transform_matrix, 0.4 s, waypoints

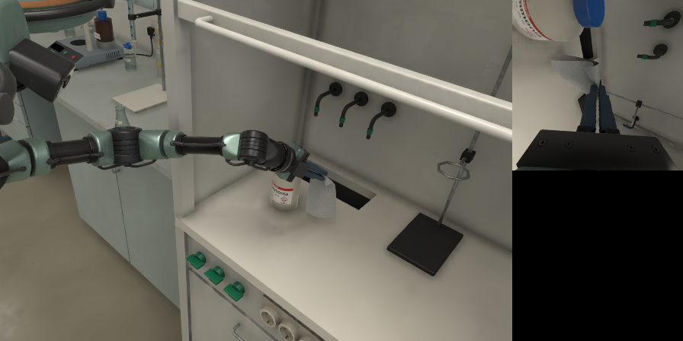R 751 204 1081, 74 39 -54, 48 25 84, 4. Camera 511 -637 1676, 7 82 -57, 100 -5 6
matrix: -0.462 0.482 0.744 0.751 0.887 0.251 0.388 0.204 0.000 0.839 -0.544 1.081; gripper: 0.004

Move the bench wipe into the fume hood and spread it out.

matrix: -0.510 0.557 0.656 0.741 0.860 0.330 0.389 0.202 0.000 0.762 -0.647 1.046; gripper: 0.000
